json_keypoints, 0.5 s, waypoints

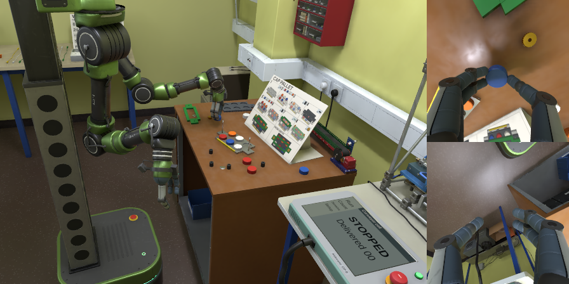R 206 -466 116, 16 0 -99, 55 83 9, 50, tips 0 -34 146, 12 33 146, -12 33 146. L 642 163 59, -2 -2 -100, 72 69 -3, 31, tips 0 23 144, 12 -24 146, -12 -25 146. Base. Camera -9 -1297 826, 34 79 -50, 93 -38 4
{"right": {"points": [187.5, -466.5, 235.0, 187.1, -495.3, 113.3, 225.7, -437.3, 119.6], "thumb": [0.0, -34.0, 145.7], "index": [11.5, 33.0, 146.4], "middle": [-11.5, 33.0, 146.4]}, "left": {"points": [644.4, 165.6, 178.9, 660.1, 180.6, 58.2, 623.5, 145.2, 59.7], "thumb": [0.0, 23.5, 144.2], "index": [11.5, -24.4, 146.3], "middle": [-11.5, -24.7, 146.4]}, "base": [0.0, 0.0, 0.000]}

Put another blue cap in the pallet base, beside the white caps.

{"right": {"points": [187.8, -466.8, 234.7, 187.4, -495.6, 113.1, 225.9, -437.6, 119.3], "thumb": [0.0, -33.9, 145.9], "index": [11.5, 33.4, 146.4], "middle": [-11.5, 33.4, 146.4]}, "left": {"points": [696.6, 42.6, 210.0, 708.0, 50.8, 89.5, 677.9, 31.3, 90.7], "thumb": [0.0, 9.5, 140.2], "index": [11.5, -11.0, 142.3], "middle": [-11.5, -11.3, 142.4]}}
